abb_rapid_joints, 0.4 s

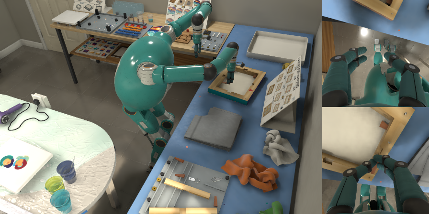R joints 116 24 -77 72 -88 94 -26, 520 55 911, 2 -9 -100, 15 -99 9, 0, tips 0 -6 145, 12 4 144, -12 10 148. L joints 122 71 -57 136 -56 97 7, 293 138 1052, 0 1 -100, -1 -100 -1, 40, tips 0 29 146, 12 -28 147, -12 -28 147. Torso joints 414. Base. Camera 490 -1456 2027, -21 71 -67, 97 23 -7
T_ROB_R: MoveAbsJ [116.1,24.0,-76.6,71.8,-87.9,93.8,-25.9], vmax, fine, tool0;
T_ROB_R: g_MoveTo 0.0;
T_ROB_R: Set_thumb [0.0,-5.7,144.9];
T_ROB_R: Set_index [11.5,3.7,144.4];
T_ROB_R: Set_middle [-11.5,10.5,147.5];
T_ROB_L: MoveAbsJ [122.2,70.8,-57.1,136.1,-56.1,96.9,7.3], vmax, fine, tool0;
T_ROB_L: g_MoveTo 39.8;
T_ROB_L: Set_thumb [0.0,29.1,145.7];
T_ROB_L: Set_index [11.5,-27.9,146.6];
T_ROB_L: Set_middle [-11.5,-27.9,146.6];
Set_torso [414.1];
Set_base [0.0,0.0,0.0];

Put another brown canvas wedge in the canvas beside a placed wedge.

T_ROB_R: MoveAbsJ [114.9,17.5,-78.2,66.2,-89.9,91.1,-25.5], vmax, fine, tool0;
T_ROB_R: Set_thumb [0.0,2.2,141.1];
T_ROB_R: Set_index [11.5,1.5,143.3];
T_ROB_R: Set_middle [-11.5,0.3,143.5];
T_ROB_L: g_MoveTo 40.4;
T_ROB_L: Set_thumb [0.0,29.0,145.7];
T_ROB_L: Set_index [11.5,-27.6,147.0];
T_ROB_L: Set_middle [-11.5,-27.6,147.0];
Set_base [0.1,-0.1,0.0];
